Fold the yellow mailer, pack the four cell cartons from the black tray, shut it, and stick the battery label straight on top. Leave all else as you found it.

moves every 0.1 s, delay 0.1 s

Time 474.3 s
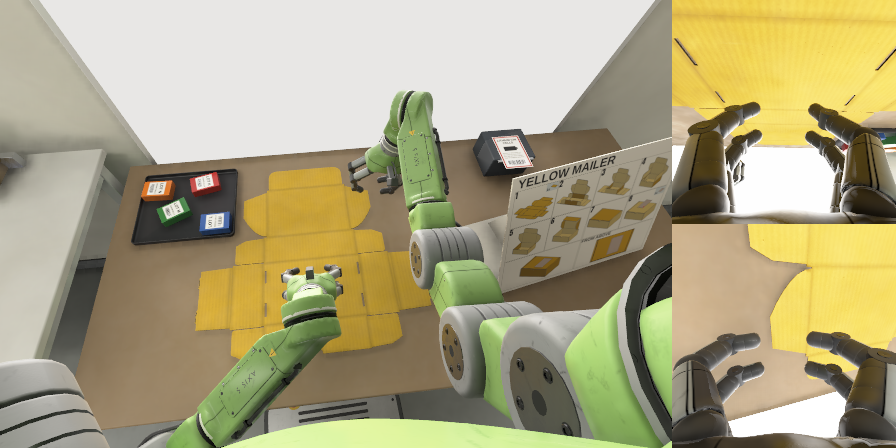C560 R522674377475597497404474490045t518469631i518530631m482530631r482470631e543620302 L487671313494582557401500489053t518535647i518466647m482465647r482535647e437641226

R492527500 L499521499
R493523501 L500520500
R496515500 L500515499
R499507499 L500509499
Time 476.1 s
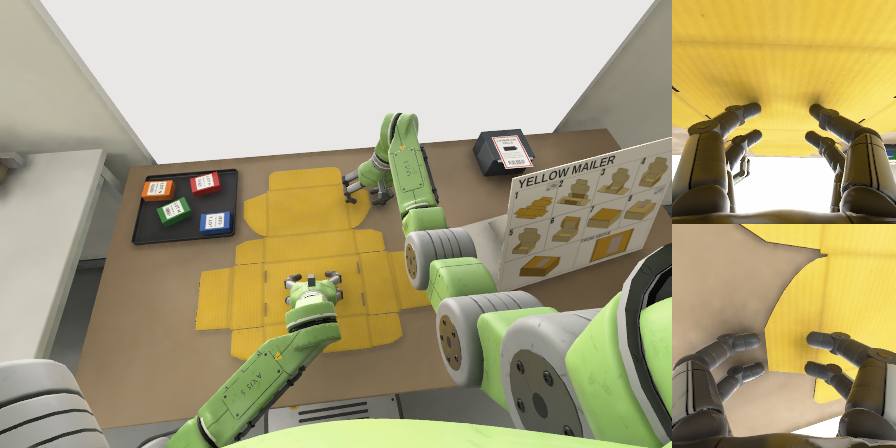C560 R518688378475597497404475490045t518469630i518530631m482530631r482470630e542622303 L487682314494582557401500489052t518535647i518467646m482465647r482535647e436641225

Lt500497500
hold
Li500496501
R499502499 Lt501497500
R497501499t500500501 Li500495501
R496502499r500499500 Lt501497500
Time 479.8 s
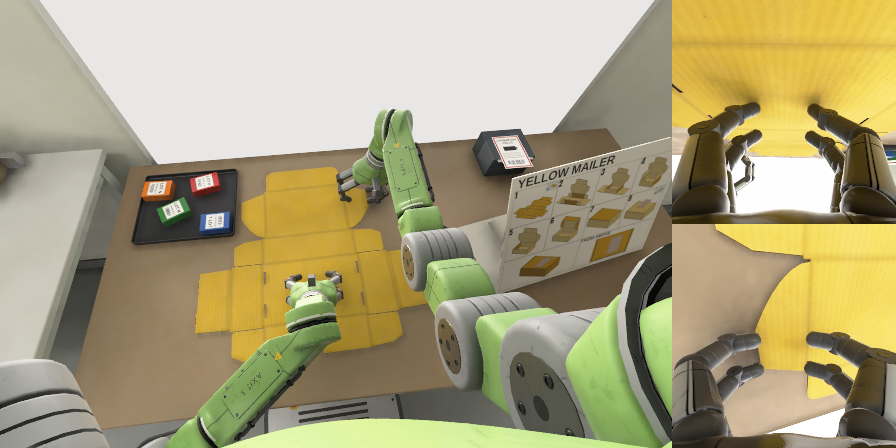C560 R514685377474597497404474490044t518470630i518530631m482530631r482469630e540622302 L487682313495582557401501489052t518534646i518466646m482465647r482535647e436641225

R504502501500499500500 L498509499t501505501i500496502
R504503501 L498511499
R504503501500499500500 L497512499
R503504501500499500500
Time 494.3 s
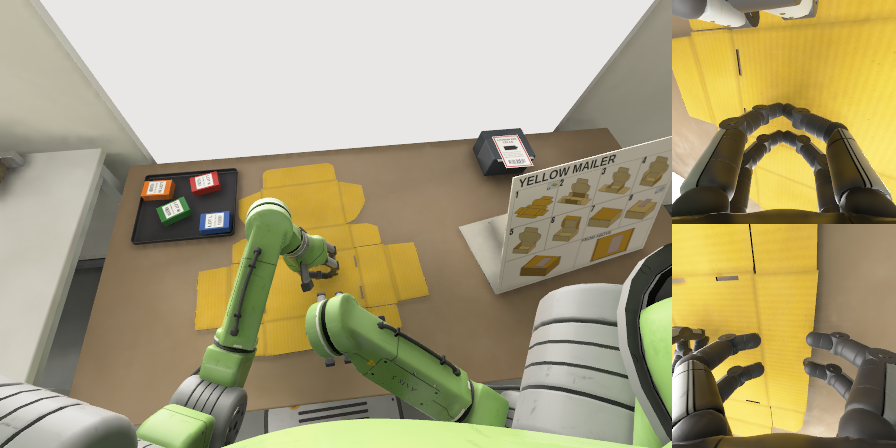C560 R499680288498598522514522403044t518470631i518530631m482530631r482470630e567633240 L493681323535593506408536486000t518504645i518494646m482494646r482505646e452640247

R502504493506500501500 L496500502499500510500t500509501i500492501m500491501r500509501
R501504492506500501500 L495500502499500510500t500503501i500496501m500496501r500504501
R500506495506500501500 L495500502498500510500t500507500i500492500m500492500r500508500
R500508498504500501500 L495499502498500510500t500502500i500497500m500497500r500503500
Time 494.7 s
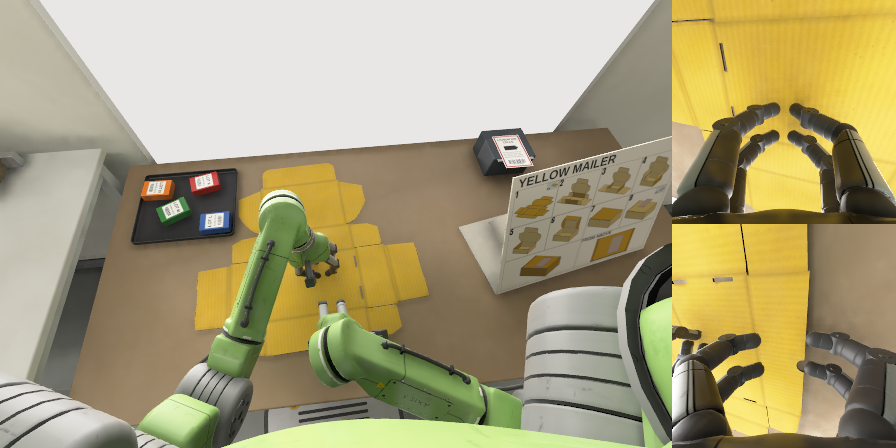C560 R499682285496595530514531406044t518470631i518530631m482530631r482470630e573633241 L491681324521598503403522486010t518513647i518487647m482487647r482513647e453639251

R500510500503500501500 L496499501499500510500t500507500i500493500m500493500r500507500
R500510500503500501500 L495499501499500510500t500502500i500497500m500497500r500503500
R500507500 L495500501499500510500t500507500i500492500m500493500r500507500
R500504500 L495501501499500509500t500511500i500489500m500489500r500511500
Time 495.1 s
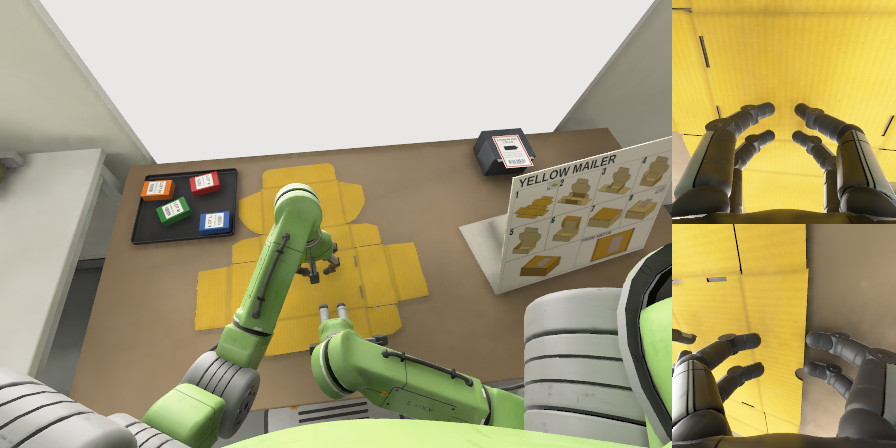C560 R499686285495593535513536407044t518470631i518530631m482530631r482470630e576633242 L488681325507600501401507485021t518519647i518481647m482481646r482519647e456637254

R500503500 L497505501t500515500i500484500m500484500r500516500
R499503500 L498509500500500502500t500517500i500483500m500482500r500518500
R499503501i500501500 L499508499t500517500i500482500m500482500r500518500
R499503502 L500505499t500517500i500482500m500482500r500518500
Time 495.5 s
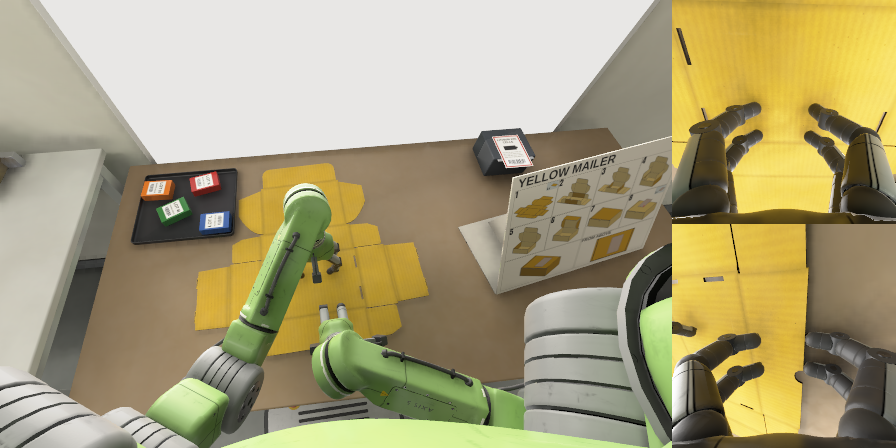C560 R499686286494594535513535407044t518470631i518529630m482529630r482470630e576633242 L487683325500600500401500485057t518537647i518464647m482464647r482536647e457637256

R500502503m500501501 L500504499t500517500i500481500m500482500r500518500
R500502504m500502501 L500505499i500483500
R500502504i500501501 L500506499i500483499
R500502504i500501502 L500508499i500485499r500504500
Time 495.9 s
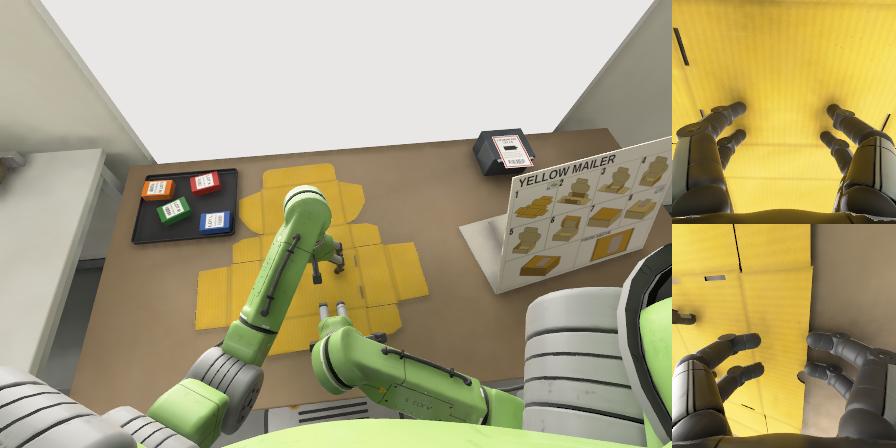C560 R499687287494594535513535407045t518470631i518531630m482531630r482470630e575633242 L487684326501600501401501485095t518557647i518445647m482444647r482554647e457637256

R500502505 Li500489499r500504500
R500503505 Li500494499m500499500r500504500
R500503505m500499501 Li500503500r500504500
Rm500498501 Li500506501m500498500r500505500
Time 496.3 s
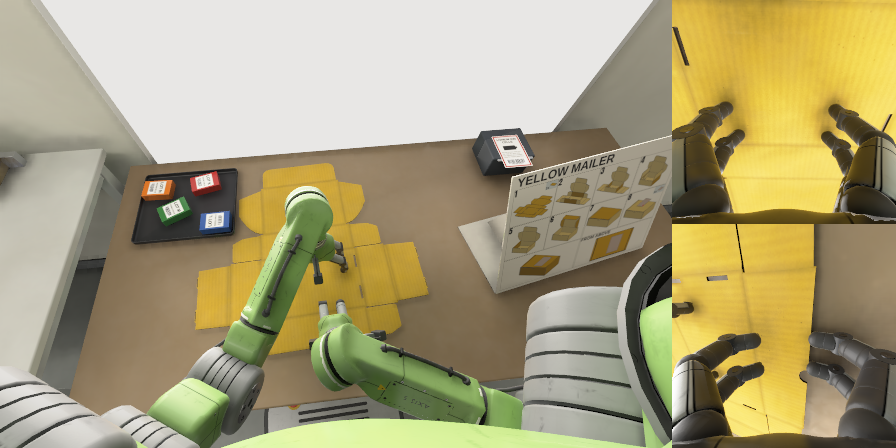C560 R499686288495594534513535407047t518470631i518532630m482533630r482470630e575634242 L488684326500600502401500485106t518558647i518435646m482444647r482555647e457637257

Ri500498501 Li500506501
Ri500497501m500497501 Li500504500r500506500
R500503503502500500500m500496501 Li500505500m500497500
R500501503504500500500i500496501 Li500505501
R499499503506500500500m500496500 Li500505501m500497500
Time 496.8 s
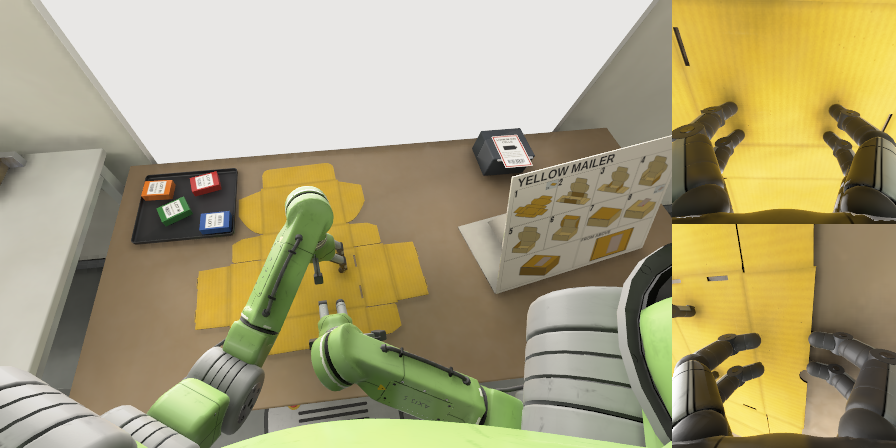C560 R499686288494593536513536408047t518470631i518532631m482533631r482470630e575633242 L488684326500600502401500485101t518558647i518441646m482444647r482558647e457637257

R499497502509500501500m500495500
R499496502511500502500i500495500 L498507498498500500500
R499495502510499501500m500494499 Lt500499500
R499495502508500501500 Li500505501r500500499
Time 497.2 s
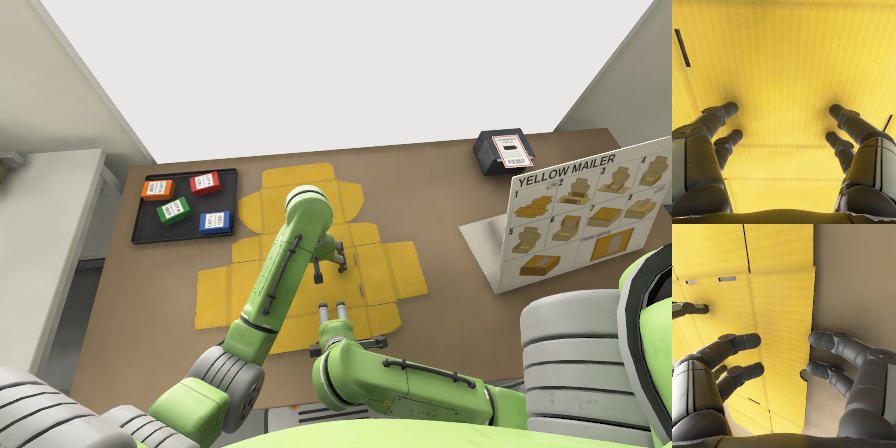C560 R499684288493589546513546412047t518470631i518533632m482533632r482470630e578633245 L488684326500600501401500485101t518558647i518441646m482441646r482561646e457637257

R499495501507500501500i500494498m500494498 Lr500499500
R499495501507500501500m500493498 Lt500496500i500508501m500506501r500495501
R499496501507500501500 Lt500492501i500513501m500513501r500488502
R500496502506500501500i500495498m500494498 Lt500488501i500519501m500519501r500481502
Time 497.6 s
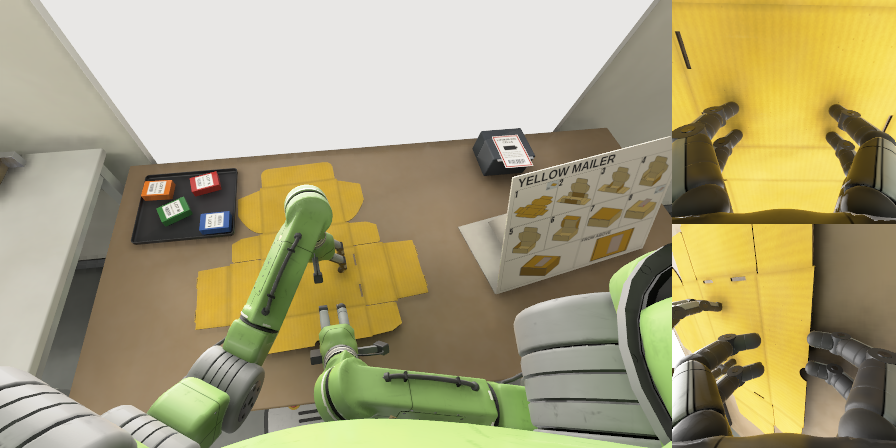C560 R499683288492584554512554417045t518470631i518531631m482531631r482470630e580632248 L488684326500600501401501485099t518557646i518442646m482441646r482561646e457637257

R500496501506500501500i500498499m500497499 Li500516501m500517501r500483502
R500495500506500501500i500502500m500503500 Lt500495500i500507501m500508501r500488501
R500495500506500501500i500503501m500504501 Lt500501500i500500501m500500501r500494501
R500496500505500501500 Lt500504500i500497501m500497500r500497500
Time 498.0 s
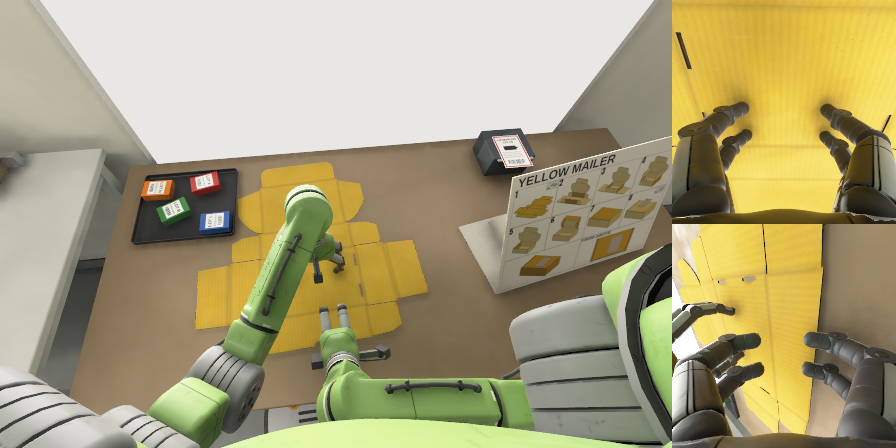C560 R499680288490578562511563423043t518470631i518529630m482529630r482470630e582632252 L487684326500600501401501485080t518549647i518453647m482453647r482553647e457637257

R500496500505500500500i500502500 Lt500506499i500492499m500493499r500501499
R500496501504500500500i500501500 Lt500507499i500488499m500488499r500506499
R499495502 Li500486499m500487499r500507500
R499495503 Lt500503500i500486499m500489499r500508500
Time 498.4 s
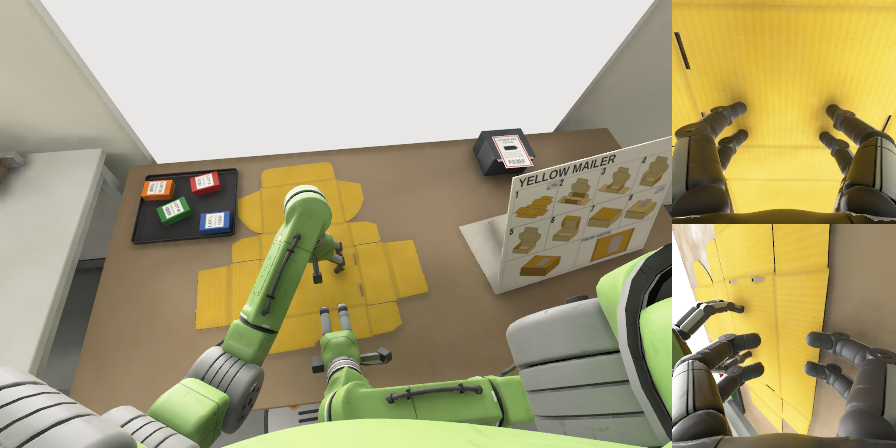C560 R499679288490575566511567426044t518470631i518530631m482530631r482470630e582632254 L488684326501600501401501485092t518556646i518448646m482445647r482553646e457637256

R499494503 Li500489499m500496499r500508500
R499494503 Lm500502500r500508500
Li500496500r500509500
R499499500501500500500 Li500499501m500504501r500509500
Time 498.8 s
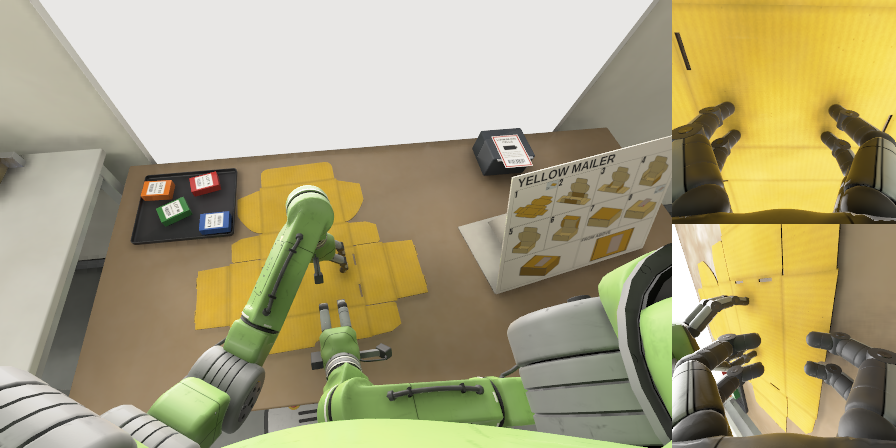C560 R499676290490575566511567426044t518470631i518530631m482530631r482470630e581631253 L488684326499600501401500485105t518558646i518436646m482439646r482555646e457637257

L497507497i500504501m500504501r500509500
Li500507501m500505501r500508500
Li500508501m500505501
Li500508501m500505501
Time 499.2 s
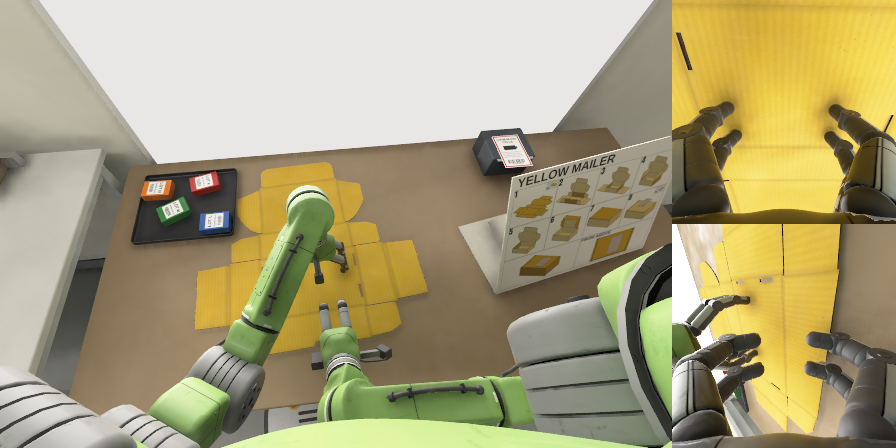C560 R499676289490574566511567427044t518470631i518530631m482530631r482470630e581631254 L488684326500600501401500485104t518558646i518438646m482440646r482560647e457637256

R498500500 Li500508501m500505501
Li500508501m500506501r500502500
R498500500 Li500508501r500501500
hold
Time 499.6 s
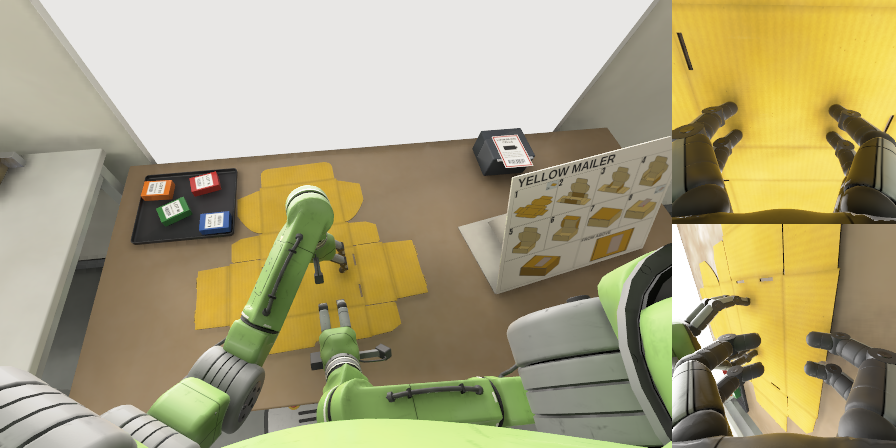C560 R499676289490574566511567427044t518470631i518530631m482530631r482470630e581632254 L488684326500600501401500485101t518558646i518441646m482441646r482561647e457637256

Li500507501m500506501r500499500
hold
R499501499498500499500 L497504497i500507501r500498500
R500503499495500499500 L497498497
R500504498492500499500 L497493498i500506501m500506501r500497500
R500505496491500499500 L498488499i500501501m500503501
